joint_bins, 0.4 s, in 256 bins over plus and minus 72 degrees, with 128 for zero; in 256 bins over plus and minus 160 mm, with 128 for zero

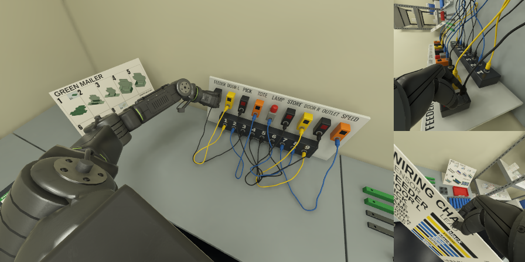R joints 5 126 -26 41 137 -81 -21, 288 -726 1403, -16 11 -98, 83 -52 -19, 0, tips 13 33 104, 18 43 105, 4 43 104, -11 42 102, -23 42 91. L joints 36 49 -32 72 92 -43 -105, 646 353 1028, 72 15 -68, -20 98 0, 7, tips 12 -25 104, 13 -51 105, 6 -38 52, -9 -36 47, -18 -35 43. Torso joints 872. Base. Head 37 49. Camera 115 46 1540, 52 40 -75, 60 -80 0

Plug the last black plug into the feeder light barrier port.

128 128 128 128 128 128 128 0 128 128 128 128 128 128 128 128 128 128 128 128 128 128 128 126 133 129 137 126 128 135 44 129 131 128 128 124 128 128 129 133 128 129 132 128 129 131 128 128 128 128 128 128
